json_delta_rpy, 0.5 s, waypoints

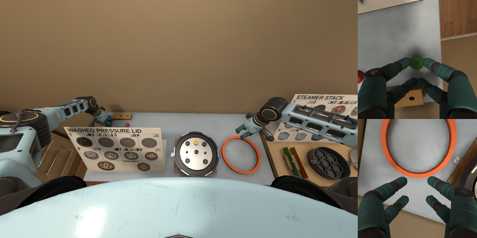R 363 -340 156, 0 0 -100, -41 91 0, 32, tips 18 -24 131, 19 24 131, -19 23 131, -19 -23 131. L 488 468 26, 0 0 -100, 20 98 0, 18, tips 18 16 131, 19 -18 131, -19 -6 127, -19 6 127. Base. Head 0 60. Camera 120 0 731, 49 0 -87, 0 -100 0

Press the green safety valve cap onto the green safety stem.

{"right": {"rotation": {"roll": 0.0, "pitch": 0.1, "yaw": 0.8}, "grip": 0.28, "thumb": {"thumb_x": 0.0, "thumb_y": 0.1, "thumb_z": 0.0}, "index": {"index_x": 0.0, "index_y": 0.7, "index_z": 0.0}, "middle": {"middle_x": 0.0, "middle_y": -0.6, "middle_z": 0.0}, "ring": {"ring_x": 0.0, "ring_y": 0.6, "ring_z": 0.0}}, "left": {"position": {"x": 0.0, "y": -40.0, "z": 40.0}, "rotation": {"roll": -0.1, "pitch": 0.1, "yaw": 0.0}, "grip": 0.03, "thumb": {"thumb_x": 0.0, "thumb_y": -10.7, "thumb_z": -3.9}, "index": {"index_x": 0.0, "index_y": 17.0, "index_z": -6.1}, "middle": {"middle_x": 0.0, "middle_y": 5.7, "middle_z": -2.4}, "ring": {"ring_x": 0.0, "ring_y": -5.8, "ring_z": -2.4}}, "base": {"forward": -0.1, "left": -0.2, "turn_left": 0.0}}
